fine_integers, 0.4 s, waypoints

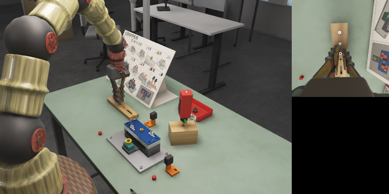R 609 342 51, 0 -1 -100, 99 -15 0, 10. Camera -100 -562 735, 60 61 -51, 71 -70 0
60877,34213,5069,23769,20504,-116,993

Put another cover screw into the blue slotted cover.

60634,33804,9806,23769,20501,-101,722
